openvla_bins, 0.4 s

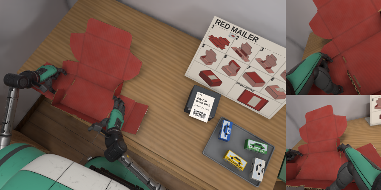R -172 72 926, -68 -15 72, 57 -73 38, 96, tips 15 -36 106, 21 129 108, 4 130 108, -12 131 105, -31 125 83. L -381 -58 1020, 13 40 91, -40 86 -32, 57, tips 15 2 124, 15 -96 125, 6 -44 74, -10 -40 66, -21 -39 60. Base. Camera 960, 2 -34 -94

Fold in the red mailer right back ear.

140 110 120 82 120 127 255 128 128 128 128 128 128 128 128 128 128 128 128 128 128 128 128 128 128 128 128 128 112 128 127 127 128 128 128 128 128 128 128 128 128 128 128 128 128 128 128
